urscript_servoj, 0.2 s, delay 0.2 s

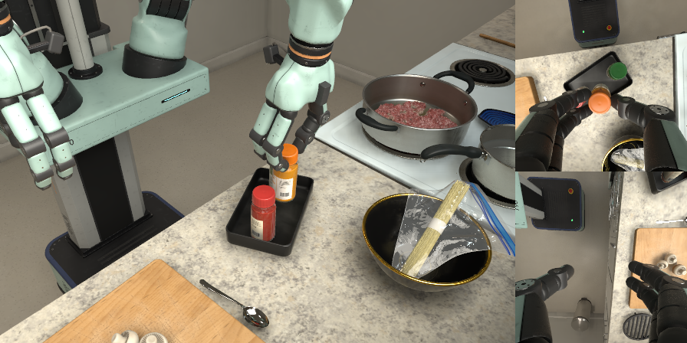R joints -2 7 -3 105 -45 81 -14, 491 -328 219, 0 0 -100, 100 -2 0, 91, tips 0 -58 176, 15 56 178, -15 56 178. L joints -21 65 7 34 -62 121 -108, 693 -8 160, -15 1 -99, 7 100 0, 29, tips 0 26 176, 15 -25 178, -15 -25 178. Torso joints 530. Camera 1070 -474 597, -54 56 -63, 72 69 1
servoj([-0.0423, 0.1253, -0.0510, 1.8395, -0.7781, 1.4163, -0.2528]) # right
rq_move(102) # right
set_thumb([0.000, -0.058, 0.176]) # right
set_index([0.015, 0.056, 0.178]) # right
set_middle([-0.015, 0.056, 0.178]) # right
servoj([-0.3748, 1.1293, 0.1253, 0.5991, -1.0904, 2.1115, -1.8923]) # left
rq_move(207) # left
set_thumb([0.000, 0.026, 0.176]) # left
set_index([0.015, -0.025, 0.178]) # left
set_middle([-0.015, -0.025, 0.178]) # left
set_torso([0.530])

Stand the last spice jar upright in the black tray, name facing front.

servoj([-0.0410, 0.1258, -0.0517, 1.8434, -0.7759, 1.4096, -0.2506]) # right
rq_move(101) # right
servoj([-0.3799, 1.0765, 0.2260, 0.7528, -1.1924, 2.0428, -2.3109]) # left
rq_move(233) # left
set_thumb([0.000, 0.013, 0.172]) # left
set_index([0.015, -0.014, 0.175]) # left
set_middle([-0.015, -0.015, 0.175]) # left
set_torso([0.532])
